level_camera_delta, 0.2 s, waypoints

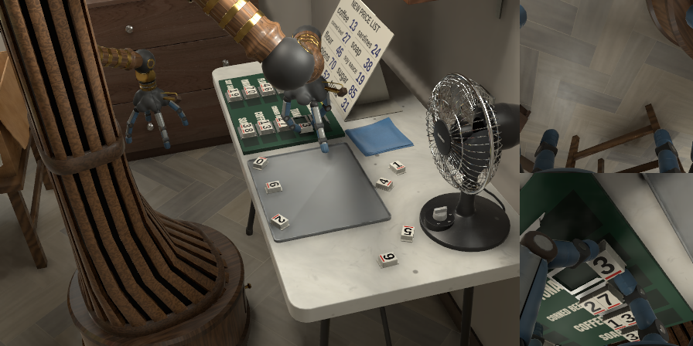R 58 991 1602, -4 100 8, -95 -1 -32, 31, tips 0 -25 178, 141 0 162, 1 25 178, -140 0 161. L -477 1207 1982, 0 100 0, 44 0 -90, 195, tips 0 110 179, 110 0 179, 0 -110 179, -110 0 179. Base. Camera 1774, -5 58 81, 100 8 0

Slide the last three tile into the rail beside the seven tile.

R500504501500500500485t500513493i501500499m499477487r500500500 L500500500 B500500500
